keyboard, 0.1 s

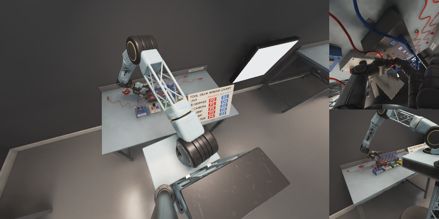R -154 838 704, 69 72 9, 36 -44 82, 6, tips 0 8 163, 30 125 156, 0 37 181, -30 127 155. Camera 1790, 0 85 53, 100 0 0

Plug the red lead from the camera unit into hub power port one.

> x6
